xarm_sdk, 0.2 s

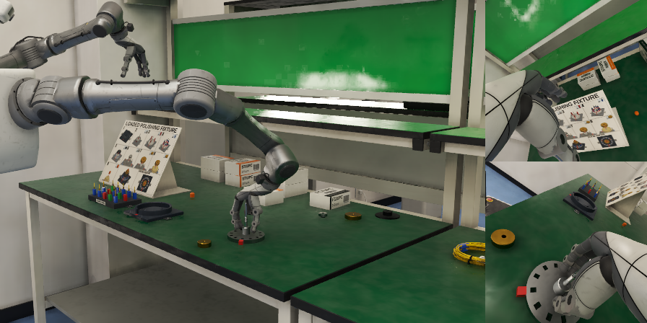R 442 -621 37, -10 3 -99, 26 97 0, 40, tips 14 23 134, 26 79 135, 6 79 136, -11 43 72. L 674 -29 478, 0 0 -100, -100 0 0, 104, tips 9 10 133, 25 -112 135, 6 -113 135, -11 -113 131. Base. Camera -944 -1372 515, 86 47 -18, 48 -88 0
right.set_servo_cartesian([441.7, -620.7, 37.0, 180.0, -5.9, 164.8])
right.set_gripper_position(329)
right.move_thumb(14.0, 22.7, 134.2)
right.move_index(25.5, 78.8, 135.2)
right.move_middle(6.5, 79.4, 135.8)
right.move_ring(-10.7, 43.2, 71.7)
left.set_servo_cartesian([673.9, -28.8, 478.4, 179.9, 0.1, -89.9])
left.set_gripper_position(850)
left.move_thumb(8.8, 9.9, 133.1)
left.move_index(24.9, -112.5, 134.8)
left.move_middle(6.5, -112.5, 135.3)
left.move_ring(-11.4, -113.1, 131.3)
base.move(0.0, 0.0, 0.0)

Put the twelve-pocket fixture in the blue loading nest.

right.set_servo_cartesian([443.0, -620.4, 32.6, 180.0, -5.9, 164.8])
right.set_gripper_position(308)
right.move_thumb(14.0, 24.7, 134.2)
right.move_index(25.6, 77.8, 135.3)
right.move_middle(6.5, 76.4, 134.8)
right.move_ring(-10.8, 43.2, 71.8)
left.set_servo_cartesian([674.0, -28.9, 478.3, 179.9, 0.1, -89.9])
